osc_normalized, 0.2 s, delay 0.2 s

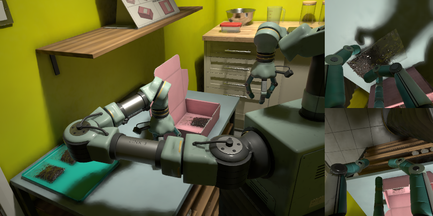R 384 -139 944, 0 1 -100, 1 100 1, 47, tips 0 -32 146, 27 16 146, -27 16 146. L 367 276 834, 0 0 -100, 81 59 0, 67, tips 0 -21 110, 46 -25 149, -45 -25 149. Base. Camera -357 476 1413, 85 -24 -48, -32 -94 -8

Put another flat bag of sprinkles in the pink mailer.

[0.000, 0.000, 0.000, 0.000, 0.000, 0.000, 0.34, 0.000, 0.000, 0.000, 0.000, 0.000, 0.000, 0.000, 0.000, 0.000, -0.001, -0.001, 0.023, 0.008, -0.010, 0.007, 0.26, 0.000, 0.000, 0.000, 0.000, 0.000, 0.000, 0.000, 0.000, 0.000, 0.000, 0.000, 0.000]
